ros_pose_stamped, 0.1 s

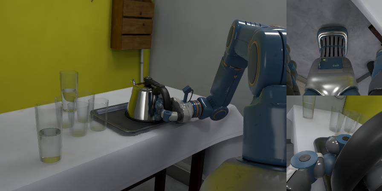R 210 -609 57, 94 34 0, 34 -93 17, 0, tips 0 4 97, 19 0 105, -20 -2 105. L 514 -46 361, 0 0 -100, 0 -100 0, 115, tips 0 72 116, 15 -71 117, -15 -71 117. Camera 276 328 387, -2 -96 -28, -100 0 5
right_pose: {position: {x: 0.2102, y: -0.6089, z: 0.0574}, orientation: {x: -0.682, y: -0.183, z: -0.705, w: 0.064}}
right_gripper: {position: 0.0000}
right_thumb: {thumb_x: 0.0000, thumb_y: 0.0040, thumb_z: 0.0967}
right_index: {index_x: 0.0194, index_y: -0.0004, index_z: 0.1046}
right_middle: {middle_x: -0.0200, middle_y: -0.0024, middle_z: 0.1051}
left_pose: {position: {x: 0.5143, y: -0.0463, z: 0.3613}, orientation: {x: -1.000, y: 0.000, z: 0.000, w: 0.000}}
left_gripper: {position: 0.1146}
left_thumb: {thumb_x: 0.0000, thumb_y: 0.0720, thumb_z: 0.1156}
left_index: {index_x: 0.0152, index_y: -0.0706, index_z: 0.1173}
left_middle: {middle_x: -0.0152, middle_y: -0.0706, middle_z: 0.1173}

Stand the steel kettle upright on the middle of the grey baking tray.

right_pose: {position: {x: 0.1995, y: -0.6124, z: 0.0591}, orientation: {x: -0.688, y: -0.161, z: -0.702, w: 0.086}}
right_gripper: {position: 0.0261}
right_thumb: {thumb_x: 0.0000, thumb_y: -0.0223, thumb_z: 0.1121}
right_index: {index_x: 0.0164, index_y: 0.0336, index_z: 0.1166}
right_middle: {middle_x: -0.0160, middle_y: 0.0226, middle_z: 0.1151}
left_pose: {position: {x: 0.5141, y: -0.0462, z: 0.3615}, orientation: {x: -1.000, y: 0.000, z: 0.000, w: 0.000}}
